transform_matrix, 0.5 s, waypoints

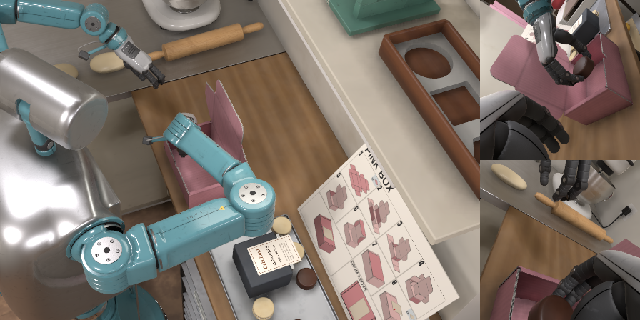R 399 84 1017, 0 0 -100, 64 77 0, 45, tips 15 16 124, 21 75 125, 4 75 125. L 409 291 1061, 30 -6 -95, -35 92 -17, 36, tips 15 -21 124, 21 -72 125, 4 -72 125. Base. Camera -64 -740 2353, 35 44 -83, 83 -55 6
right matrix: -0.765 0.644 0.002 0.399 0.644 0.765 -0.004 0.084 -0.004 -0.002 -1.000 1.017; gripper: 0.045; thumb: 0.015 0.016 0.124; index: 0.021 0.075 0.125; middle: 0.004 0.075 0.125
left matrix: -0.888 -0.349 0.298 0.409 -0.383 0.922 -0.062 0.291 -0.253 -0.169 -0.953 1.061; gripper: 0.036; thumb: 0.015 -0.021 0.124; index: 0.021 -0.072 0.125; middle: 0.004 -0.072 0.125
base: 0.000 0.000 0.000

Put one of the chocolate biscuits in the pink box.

right matrix: -0.765 0.644 0.008 0.400 0.644 0.765 0.000 0.086 -0.006 0.005 -1.000 0.952; gripper: 0.030; thumb: 0.016 0.027 0.122; index: 0.020 0.068 0.124; middle: 0.004 0.071 0.124
left matrix: -0.888 -0.349 0.298 0.409 -0.383 0.922 -0.062 0.291 -0.253 -0.170 -0.952 1.061; index: 0.022 -0.073 0.126; middle: 0.004 -0.073 0.125
